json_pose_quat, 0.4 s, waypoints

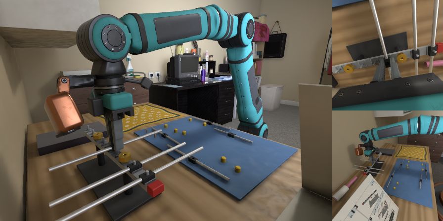R 892 -126 122, 0 0 -100, 19 98 0, 15. Base. Camera 1112 200 303, -75 -60 -27, -62 79 -3
{"arm": {"position": [0.892, -0.126, 0.122], "rotation": [0.001, -0.097, -0.995, -0.002], "gripper": 0.015}, "base": [0.000, 0.000, 0.000]}

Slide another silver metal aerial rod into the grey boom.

{"arm": {"position": [0.892, -0.127, 0.114], "rotation": [0.001, -0.094, -0.996, 0.000], "gripper": 0.000}}
